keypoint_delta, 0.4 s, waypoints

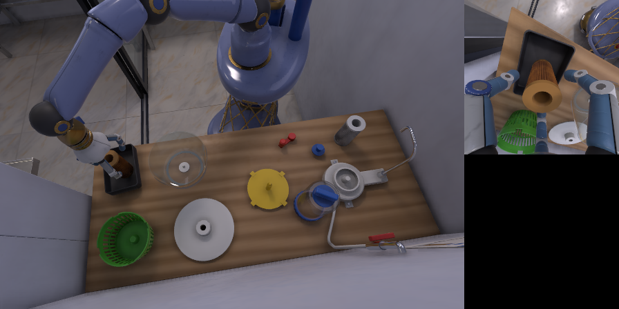R -389 673 257, 0 100 0, 100 0 7, 82, tips 0 -49 147, 42 25 147, -42 24 147. Base. Camera 772, -3 93 38, 100 3 0

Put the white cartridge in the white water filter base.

R516441502496500499505500499i500500500m500500500 B500500500
